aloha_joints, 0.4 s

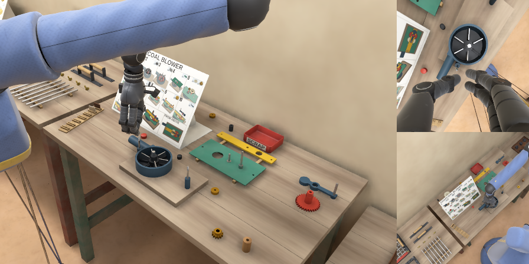R joints 106 34 -115 135 -69 1 -26, 508 -124 157, -5 0 -100, -83 -56 4, 9, tips 0 -16 176, 15 15 178, -15 15 178. Torso joints 763. Base. Camera -60 -1086 889, 55 62 -56, 76 -65 4
[1.853, 0.586, -2.011, 2.356, -1.207, 0.018, -0.448, 0.06, 0.000, -0.016, 0.176, 0.015, 0.015, 0.178, -0.015, 0.015, 0.178, 0.763, 0.000, 0.000, 0.000]

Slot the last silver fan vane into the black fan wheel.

[1.827, 0.385, -1.948, 2.341, -1.204, -0.005, -0.167, 0.05, 0.000, -0.016, 0.176, 0.015, 0.015, 0.178, -0.015, 0.015, 0.178, 0.763, 0.000, 0.000, -0.001]
